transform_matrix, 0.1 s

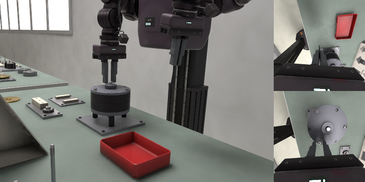R 375 25 141, 0 0 -100, 100 1 0, 23. L 333 285 231, -4 -17 -98, 98 -21 -1, 5. Base. Camera 855 725 293, -64 -74 -22, -76 65 4
right matrix: -0.006 1.000 -0.002 0.375 1.000 0.006 0.002 0.025 0.002 -0.002 -1.000 0.141; gripper: 0.023
left matrix: 0.204 0.978 -0.043 0.333 0.963 -0.208 -0.174 0.285 -0.179 -0.006 -0.984 0.231; gripper: 0.005
base: 0.000 0.000 0.000

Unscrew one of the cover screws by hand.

right matrix: -0.007 1.000 -0.003 0.375 1.000 0.007 -0.001 0.025 -0.001 -0.003 -1.000 0.136; gripper: 0.017
left matrix: 0.204 0.978 -0.043 0.333 0.962 -0.208 -0.174 0.285 -0.180 -0.006 -0.984 0.231; gripper: 0.000
